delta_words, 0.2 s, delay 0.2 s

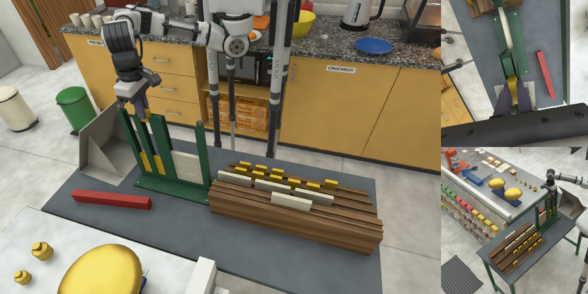R -252 480 628, 0 100 0, -32 0 -95, 11. Base. Camera 803, -4 71 70, 100 6 0

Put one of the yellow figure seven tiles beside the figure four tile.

R down 11 near 1 tipaway 0 close 11 B500500500
